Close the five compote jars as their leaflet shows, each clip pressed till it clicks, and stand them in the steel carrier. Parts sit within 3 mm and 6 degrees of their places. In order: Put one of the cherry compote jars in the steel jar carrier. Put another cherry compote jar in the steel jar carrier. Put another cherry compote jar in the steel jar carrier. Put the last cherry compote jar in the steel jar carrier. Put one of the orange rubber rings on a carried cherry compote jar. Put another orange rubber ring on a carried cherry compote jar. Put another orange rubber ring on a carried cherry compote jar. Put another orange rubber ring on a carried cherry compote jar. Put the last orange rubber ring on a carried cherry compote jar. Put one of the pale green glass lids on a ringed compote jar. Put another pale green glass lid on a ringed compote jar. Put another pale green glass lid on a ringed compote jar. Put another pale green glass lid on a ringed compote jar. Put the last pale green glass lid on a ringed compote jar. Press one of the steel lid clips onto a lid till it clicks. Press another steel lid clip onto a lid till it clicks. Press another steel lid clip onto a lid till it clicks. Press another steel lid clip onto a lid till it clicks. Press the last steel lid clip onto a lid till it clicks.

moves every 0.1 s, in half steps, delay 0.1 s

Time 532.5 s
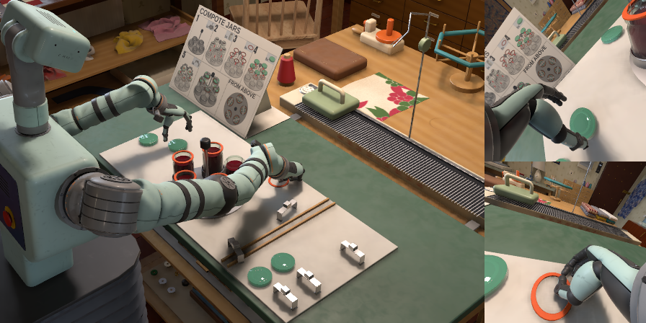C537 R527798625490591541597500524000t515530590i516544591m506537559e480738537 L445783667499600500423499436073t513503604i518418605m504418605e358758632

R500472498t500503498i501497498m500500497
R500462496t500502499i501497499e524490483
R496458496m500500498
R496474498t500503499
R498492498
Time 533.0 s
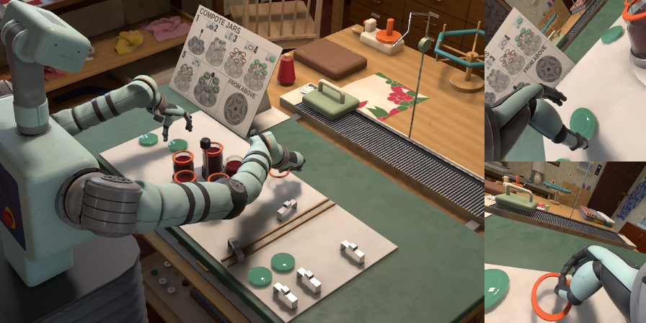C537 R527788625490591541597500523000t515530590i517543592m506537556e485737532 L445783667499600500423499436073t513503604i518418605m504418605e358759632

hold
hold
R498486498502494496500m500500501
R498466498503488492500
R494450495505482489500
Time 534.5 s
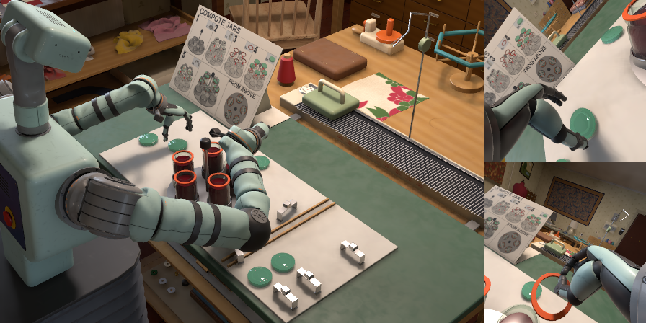C537 R502761620495583555567462564000t515531590i517544592m506538553e498739509 L445783667499600500423499436073t513503604i518418605m504418605e358758632

R453512491511482493500
R468512494507488495500
R480506496504492496500t501504498i500496498
Rt501502499i500498499m500499501
R498502498m500499502
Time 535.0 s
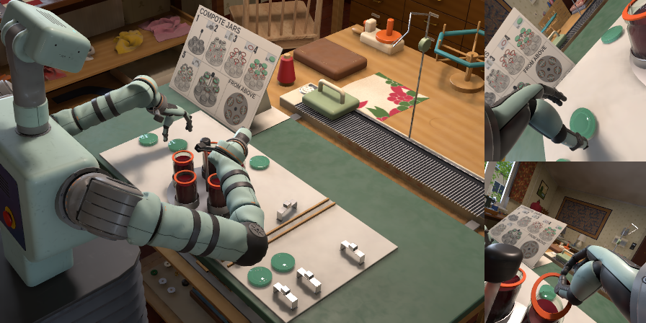C537 R492763619492579560555454569000t515530590i516544592m506538552e496744504 L445783667499600500423499436073t513503604i518418605m504418605e358758632

Rm500499503
hold
hold
R500512496506500499500 L496520500
R503522494511498495500 L496536502
R501520494t500503498i500497498m500500501 L496538500
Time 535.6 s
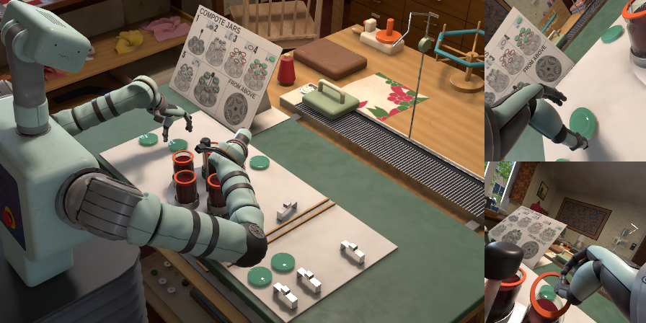C537 R493764619492578562555452568000t515530590i516544592m506537555e495745503 L445784667499600500423499436073t513503604i518418605m504418605e358759631

R498516498 L498532498
R500508502 L498524498
R504504504 L498518498
R507502507498500502500
R507502507496500504500
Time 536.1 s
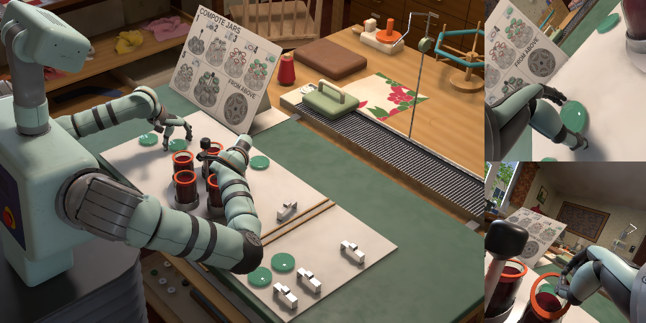C537 R493767619493577564554449567000t515530590i516544592m506537556e494748502 L444792667499600500423499436073t513503604i518418605m504418605e357761629

R504502502496500504500 L500500500
hold
hold
hold
R498498500t500502499i500499499
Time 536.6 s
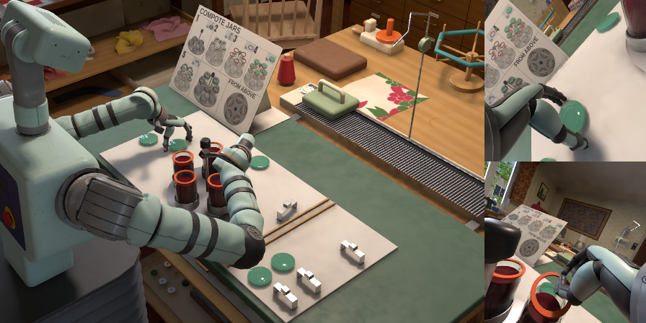C537 R494767620491578562555452569000t515530590i516544592m506537556e495746504 L445792667499600500423499436073t513503604i518418605m504418605e357761629

Rt500501500i500499500
R500498500t500499500i500501500
Rt500498500i500502500
Rt500497500i500503500
R498502498t500497500i499504500
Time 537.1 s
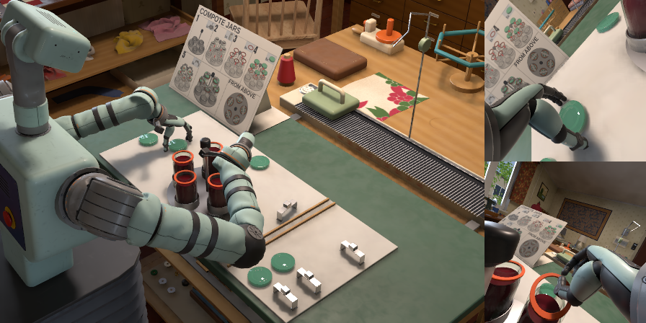C537 R494767620491578562555452569000t515528590i516545592m506537556e495746504 L445792667499600500423499436073t513503604i518418605m504418605e357761629

Rt500492500i499509500m500500502
Rt500495500m500500504
Rt499498500m500500502
R498500498t499500500i499504500m500500504
R500490498t499495501i499508500
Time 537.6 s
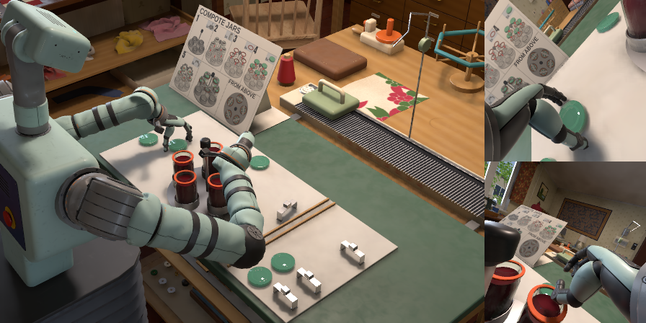C537 R494767620491578562555452569010t515523590i515554592m506537559e495746504 L445792667499600500423499436073t513503604i518418605m504418605e357761629

R500482498t499489501i499513499
R496480498494502501500t499487502i499516503e515472508
R490480497486504502500t499485508i499517510e518464514
R489484495481506504500t499485512i499512513
R489490491479506504500t500488510
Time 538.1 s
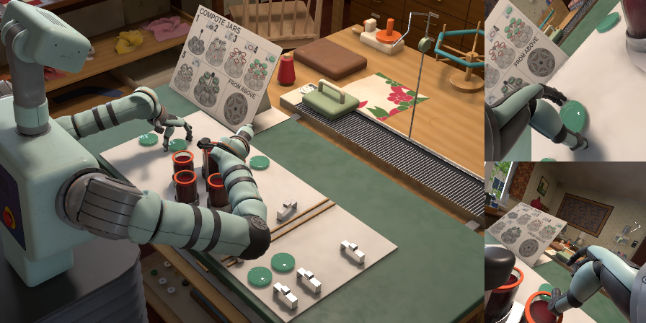C537 R493762619491582556557458570036t513507596i513575599m506537562e498741506 L445792667499600500423499436073t513503604i518418605m504418605e357761629

R487492488481504504500t500493505i500503503
R485496488481504504500
R485502488481504504500i500502500
R487508490481504504500
R489514493481504504500
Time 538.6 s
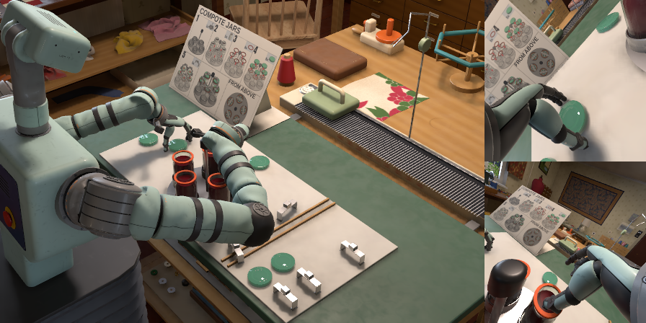C537 R490761616490590541562473574048t513498604i513581604m506537562e500735509 L445792667499600500423499436073t513503604i518418605m504418605e357761629

R493520495481504504500
R494530495488504503500
R496540496
R500536496
R502526498
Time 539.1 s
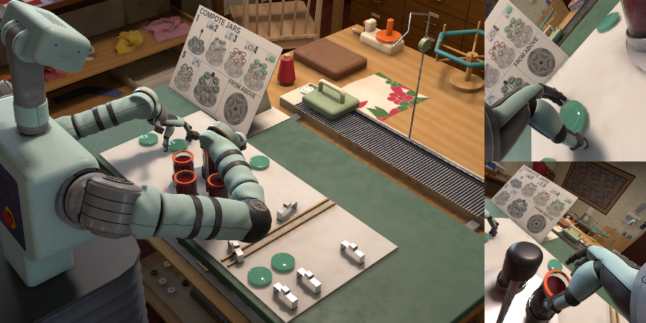C537 R488769615489594532565483574048t513498604i512581605m506537562e498736512 L445792667499600500423499436073t513503604i518418605m504418605e357761629

R504514502
R505502507
R507494507
R504490504
R498488500
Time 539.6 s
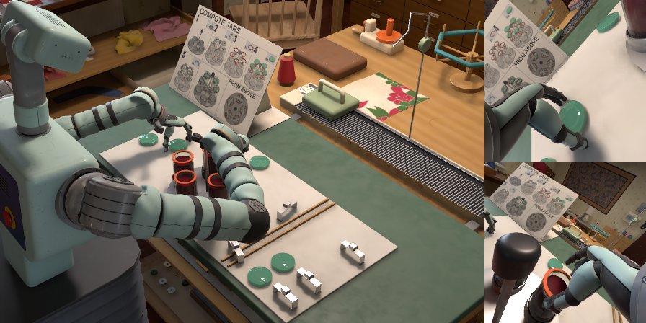C537 R490770617489594532565483574049t513497604i512581605m506537562e497736513 L445792667499600500423499436073t513503604i518418605m504418605e357761629

R495484493
R493476493e508482499
R494472495
R498478496
R498488498
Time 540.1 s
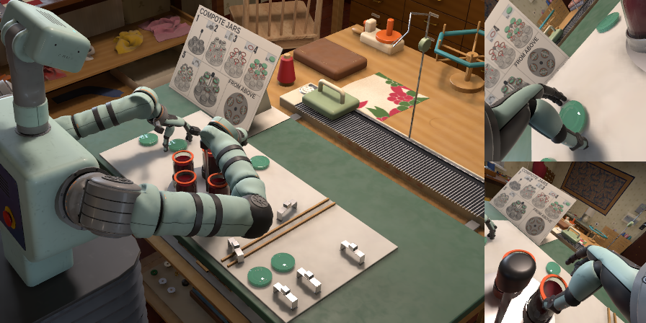C537 R489764616489594532565483574049t513498604i512581605m506537562e499733513 L445792667499600500423499436073t513503604i518418605m504418605e357761629

hold
R498498500
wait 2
R500502498
Rt500499500i501501500m499500504
Rt500497500i502504500m499504519
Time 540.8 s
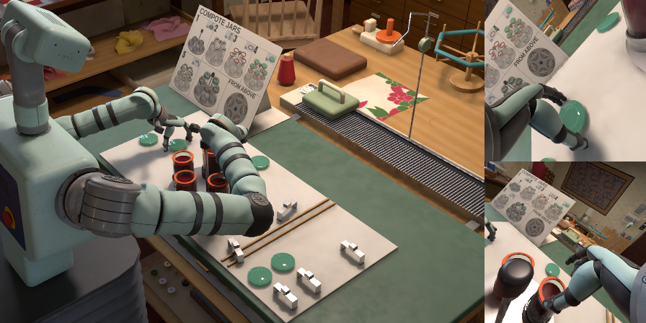C537 R489763616489594532565483574049t513498604i512581605m506537562e499732513 L445792667499600500423499436073t513503604i518418605m504418605e357761629

Rt500494500i504507500m498523537
Rt500493500i504506500m498543538
Ri503504500m497543524
Rm501530507
Rm501517500
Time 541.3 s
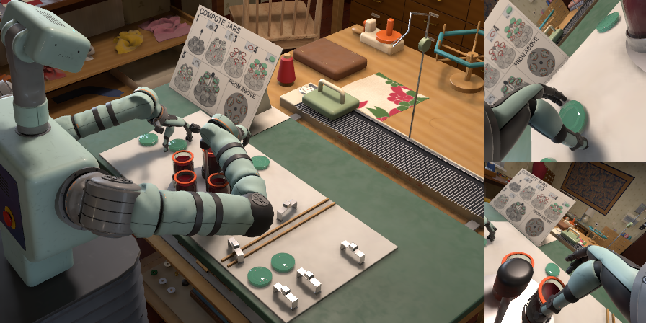C537 R489763616489594532565483574078t513490603i517589604m503572605e499732513 L445792667499600500423499436073t513503604i518418605m504418605e357761629

hold
hold
Rm500502500
hold
hold
R504496482498496500500t500507501i500497501m500497500 L500502498t500496500i500505500m500504500
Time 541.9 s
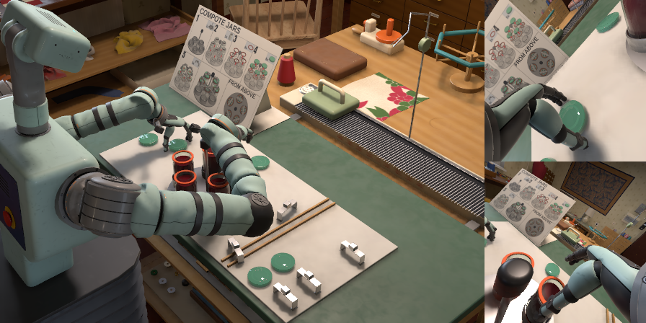C537 R489763616489594532565483574081t513490603i517587605m503589605e499732513 L445792667499600500423499436073t513503604i518418605m504418605e357761629

R512492463496492498500i500495501m500495500 L500504498t500490500i500510500m500509500
R523502440494488497500i500496500 Lt500487500i500513500m500512500
R531512423490484497500m500495500 Lt500497500i500502500m500501500
R534520413489480495500 Lt500494500i499504500m500501500
R537522410489478495500 Lt500487500i499508500m500502500
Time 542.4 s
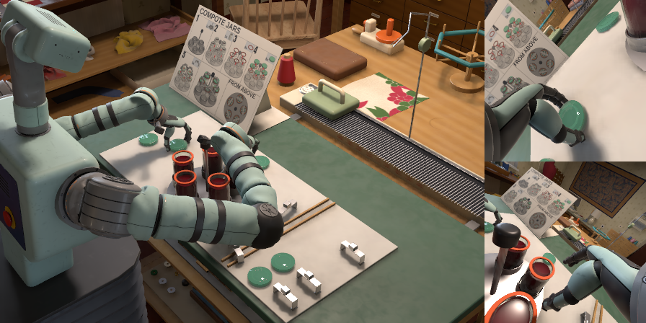C537 R495764602488596525556485582072t513497604i517580607m503583605e504730502 L445793667499600500423499436057t513495604i518426605m504426605e357761629

R541526406489478495500t500503501i501506499 Lt501483499i499512500m500505500
R543528406489478493500t500507501i500503499m500498500 Li500511500
R539530404489478493500t499500500i500502499m500499500 Lt501483498i500513499m500506499
R537532404489478495500i500499499 L498500498
R537532404489478493500t500496499m500501500e496460429 L498492498m500506499
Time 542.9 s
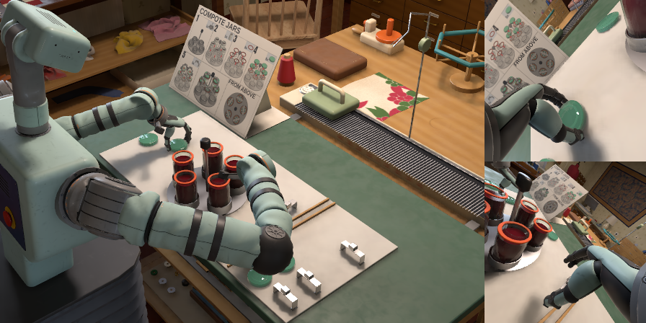C537 R506771576491599513537491593069t513500605i517582606m504581605e507723478 L445793667499600500423499436053t513493605i518428605m504427605e357761629

R537534406489478491500 L498478498
R535536407489478491500t500499500 L501460492500496500500
R535536409491480493500 L504444482500492500500
R529532425493484493500 L507436460500490500500
R521522444495486493500 L509434441500488500500
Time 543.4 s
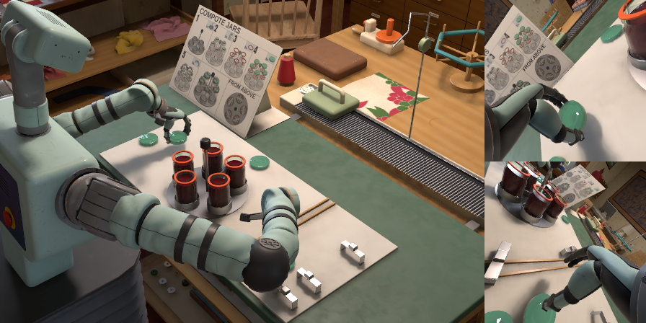C537 R516780551497600503517497598072t513497604i518582605m503582605e504714460 L445782664499600500426500433053t513493604i518428605m503427605e358760630

R515514461496490496500 L511440425500488500500
R509510477496494498500 L514446417500488502500
R501506488 L516452415500488502500e558520466
L518458415500488500500
L518462410498486500500
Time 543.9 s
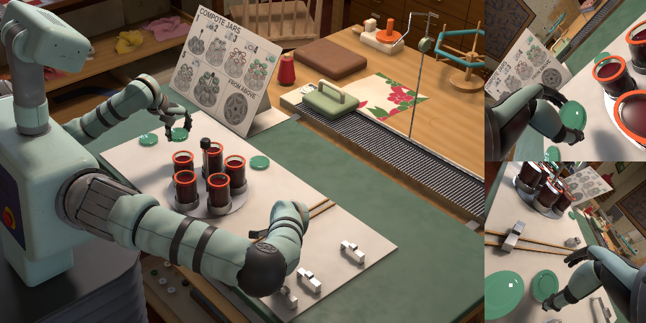C537 R519783543500600500511500599072t513497605i518582605m503582605e502712455 L449767643499600500434500425053t513493604i518428605m503427605e368763625

L518466410500488502500
L517480421500490502500
L515496439500492500500
L509508461500496500500
L502514480500498502500
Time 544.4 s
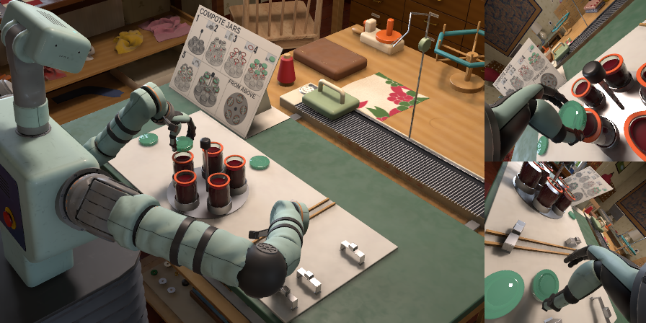C537 R519783543500600500511500599072t513497605i518582605m503582605e502712455 L454761623500600500442500419053t513493604i518428605m503427605e384769609

hold
L498504498
hold
hold
hold
R498522500 L498510500
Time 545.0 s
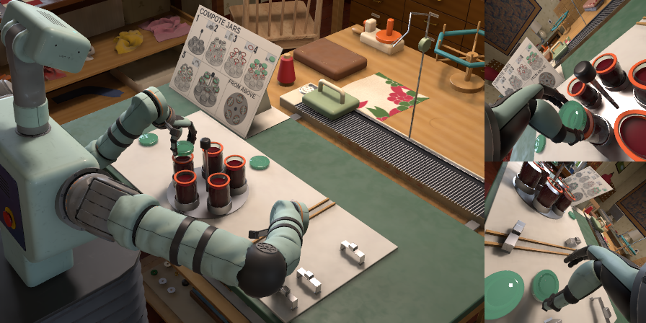C537 R519783543500600500511500599072t513497605i518582605m503582605e502712455 L454763621499600500442499418053t513493604i518428605m503427605e385770606

R500542502 L498518498
R500542502 L498522498e484498518
R498534498 L498520500
R498524498 L498514502
R498518498 L498510502
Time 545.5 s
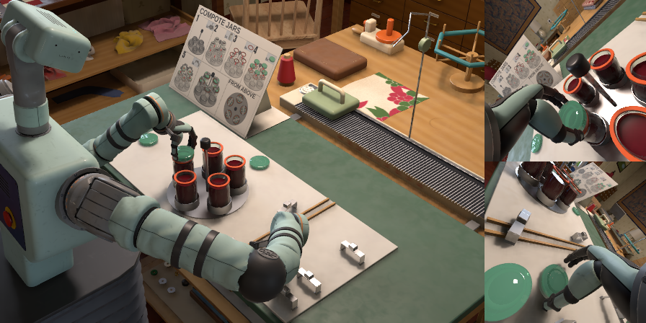C537 R520792543500600500511500599072t513497605i518582605m503582605e502717456 L454767621499600500442499418053t513493604i518428605m503427605e382770610

L498508502
R498504500
hold
hold
R498504500t500502500i500497500m500497500 L498502500500498498500t502486499i499508500m500503500
R498506500t500508500i500491500m500492500 L498500500t501495500i500503500m500501500
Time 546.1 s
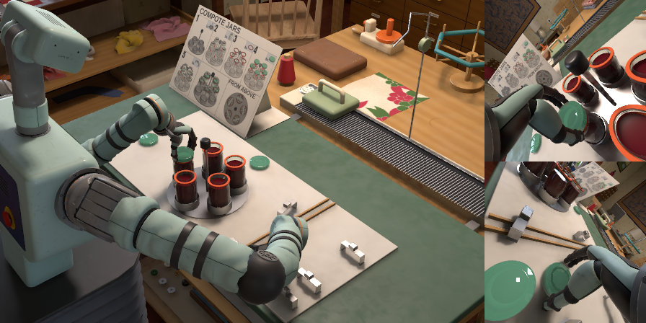C537 R519793543500600500511500599072t513497605i518582605m503582605e502719457 L454768621499600500442499418053t513494604i518429605m503428605e381770610

Rt500511500i500488500m500488500 Lt500501500i500499500m500499500
Rt500511500i500489500m500488500 L498498500i500499500m500499500
Rt500504500i500495500m500495500 L498482500500502500500t500501500i500498500m500498500
Rt500500499i500499500m500501500 L493470505t500502500i500498500m500497500
Rt500507500i500496500m500499500 L478484534500504500500t500505500i500494500m500494500
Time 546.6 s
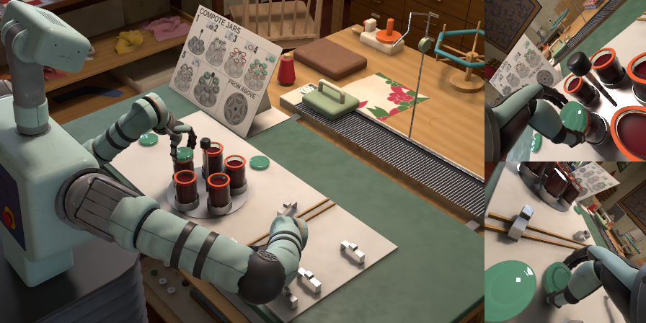C537 R519794543500600500511500599055t513505605i518572605m503572605e502719457 L454766621499600500442499418057t513496604i518427605m503427605e382770609

R498502500t500514500i500492500m500496500 L462508566500506500500t500507500i500492500m500493500e445488560
Rt501518499i500489499m500494499 L450520585500506500500m500494500e419480577
R498500502 L445526590500508500500
R498492500t501517498i500488499m500493499 L446530584500508500500
R494480501 L448534581500508498500
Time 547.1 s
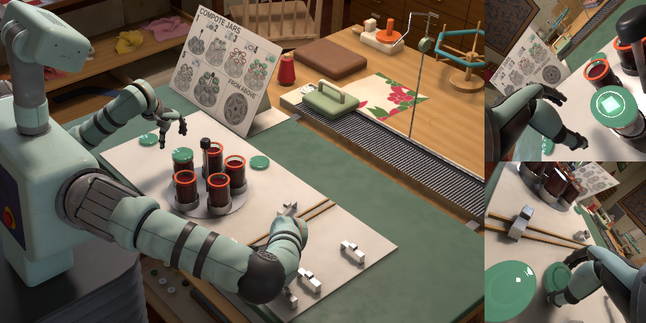C537 R519794543500600500511500599053t513506605i518571605m503572605e502719457 L444767639499600500438499422072t513503604i518419605m503419605e367766622

R484468514i499488499 L450536581500508498500
R472458531 L448536583500508500500
R460452552 L448538583502508500500
R450450567 L451536579502506498500
R445452572 L458530568500506498500
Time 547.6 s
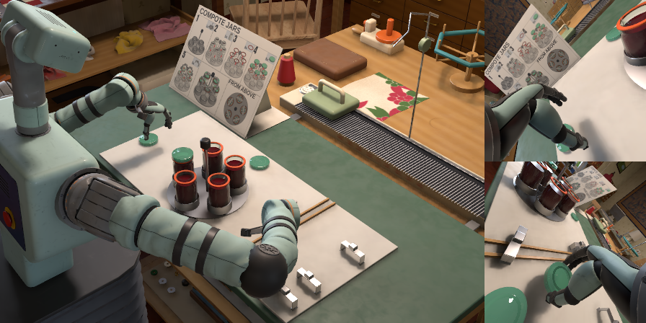C537 R514784550500600500511500599053t513506604i517571605m503571605e504716459 L430777662499600500432499427072t513503604i518419605m503418605e347761629

R443456576 L466524550
R441458578 L476516533500502500500
R437458577 L486510520
R437460575502500500500 L493506509502500500500
R439462574
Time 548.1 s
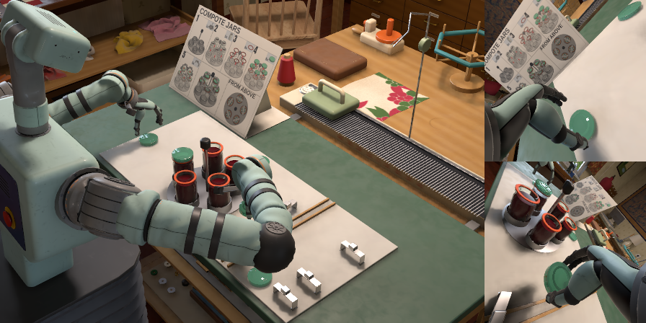C537 R498772571500600500511500599053t513506604i517571605m503571605e508718477 L422782675499600499429499429072t513503604i518419605m503418605e340758630

R439466574 L498500498
R441472574
R450482565
R462490550
R476500530
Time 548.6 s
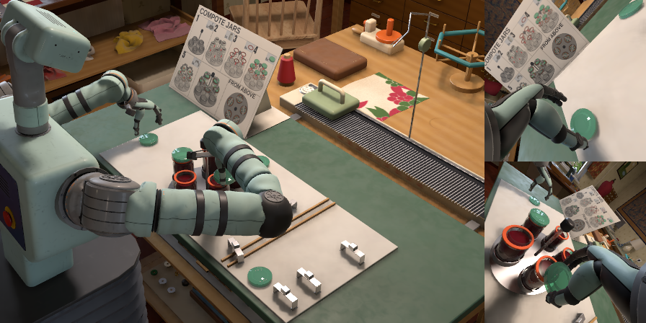C537 R483763592500600500511500599053t513506604i517571605m503571605e507719500 L422782675499600500429500429072t513503604i518419605m503418605e340758630

R486510513
R494508503
hold
hold
hold
hold
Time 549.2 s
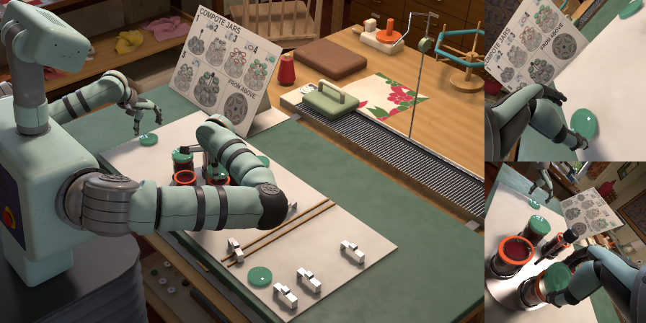C537 R479764596500600501511499599053t513506604i517571605m503571605e506720505 L422782675499600500429500429072t513503604i518419605m503418605e340758630

R498510498 L498520498
R498518498 L498540498
R498520498 L500542496
R498518498 L500536496
R498516498 L498526498
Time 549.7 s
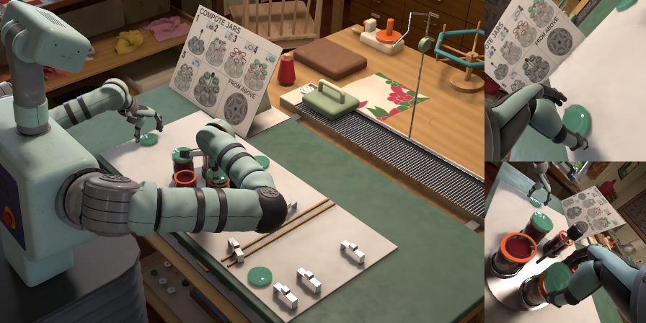C537 R479767596500600501511499599053t513506604i517571605m503571605e506722505 L422790675499600500429499429072t513503604i518419605m503418605e340760628

R498512498 L498516500
L498510500
hold
R500502498
hold
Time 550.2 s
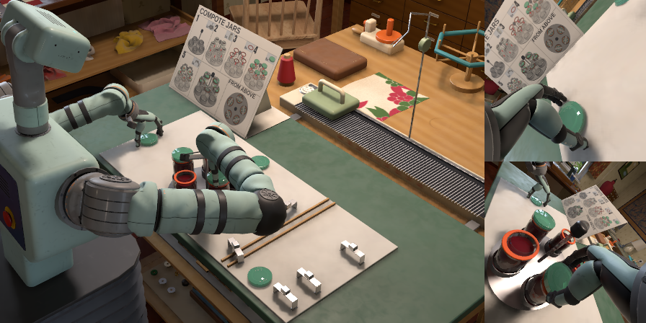C537 R479769596500600501511499599052t513506604i517571605m503571605e505723505 L422793675499600500429500429072t513503604i518419605m503418605e340761627

hold
hold
L500500498
L500498498
hold
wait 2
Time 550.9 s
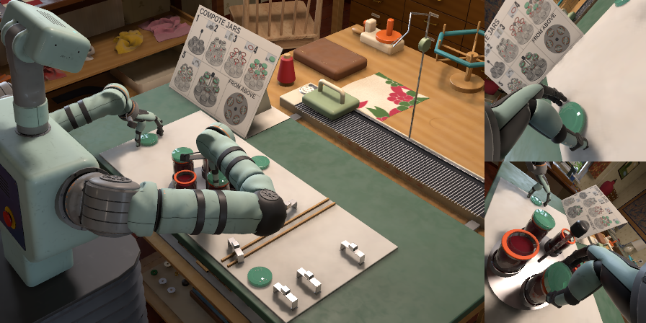C537 R479769596500600501511499599052t513506604i517571605m503571605e505723505 L422792675499600500429500429072t513503604i518419605m503418605e340761627

R498498500t500509500i500494500m500497500 L498504498t500493500i500506500m500506500
Rt500501500i500499500m500499500 Lt500488500i500512500m500511500
R498498498t500499500i500501500m500501500 L498504500t500487500i500512500m500512500
R498496498t500499500i500502500m500502500 Lt500496500i500502500m500501500
R500480500t500499500i500503500m500503500 Lt500493500i499503500m500501500
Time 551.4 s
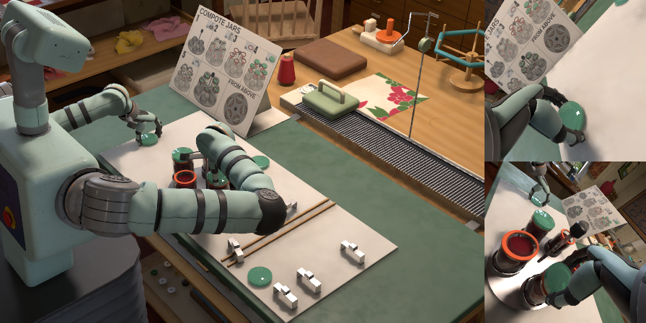C537 R479769596500600501511499599056t513504604i518572605m503572605e505723505 L422793675499600500429500429055t513495604i518428605m503427605e340761627

R501466494500504500500t500498500i500503500m500503500 Lt500486500i499507500m500502500
R510468465500512500500t500493500i500508500m500508500 Lt500484499i499510500m500504500
R523480436500520500500i500508500m500508500 Lt501483498i500512499m500507499
R534502417500524500500
R539520408498526500500t500499500i500502500 L500500498m501508499
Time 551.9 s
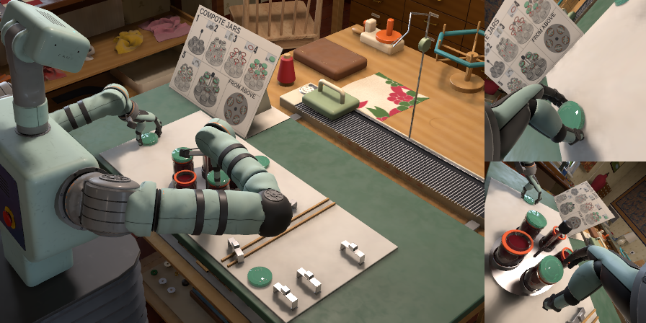C537 R482762587500600501522499598071t512497604i518581605m503580605e508718498 L422793675499600500429500429052t513492604i518428605m503427605e340761627

R537528404498528500500 L500492498500502500500t501483498
R537530406498528500500 L503480494
R535532407498528500500 L516466484500508500500
R535536409500526500500 L531454471500516500500
R534540411500526500500e481486419 L549450459500520500500
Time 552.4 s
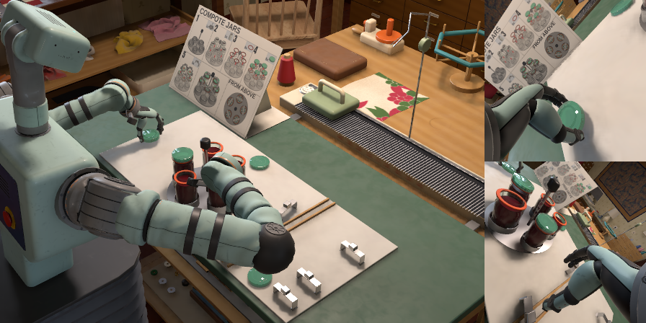C537 R493769561501600501546499589072t512497604i518582605m503582605e507718473 L425787673499600500426500433052t513493604i518429605m504427605e340760628

R534542411498528500500 L564450447500524500500
R534542413498528500500 L572452438500526500500
R532542417500526500500 L572454434500526500500
R526534431500522500500 L574452434498526500500e569492514
R520526446498516500500 L576452434498528500500e575490511
